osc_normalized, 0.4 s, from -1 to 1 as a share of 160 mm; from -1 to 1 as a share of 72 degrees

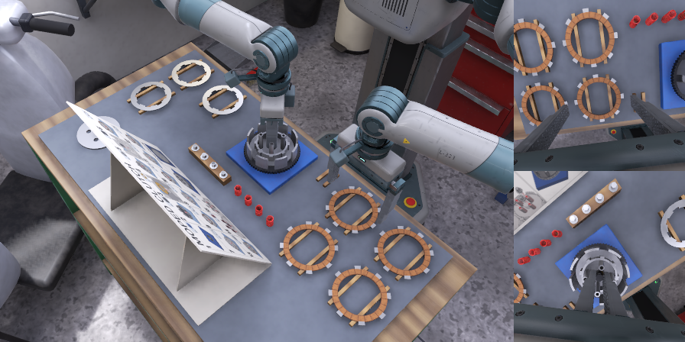R 488 27 81, -1 0 -100, -71 -71 0, 15. L 458 261 74, 0 0 -100, 0 -100 0, 128. Camera 976 531 909, -39 -45 -81, -75 66 -1

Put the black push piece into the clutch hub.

[0.002, 0.002, -0.024, 0.000, 0.000, 0.000, 1.00, 0.000, 0.000, 0.000, 0.000, 0.000, 0.000, -1.00]
